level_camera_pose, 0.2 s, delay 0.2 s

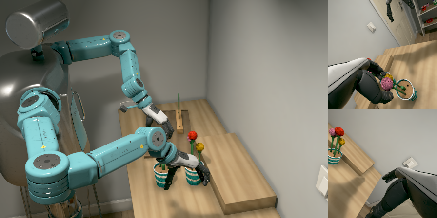R 45 726 799, 0 100 0, 97 0 23, 96, tips 15 -12 123, 21 106 124, 4 106 125. L -42 779 1128, 2 100 -2, -91 3 41, 47, tips 15 -16 124, 24 -77 125, 6 -77 125. Base. Camera 1849, -1 50 87, 100 3 0
R511681450500600500597500523096t500500500i500500500m500500500 L489695532502600498409503541047t500500500i500500500m500500500 B500500500

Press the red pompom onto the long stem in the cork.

L489687543502600499407502537046i500501500
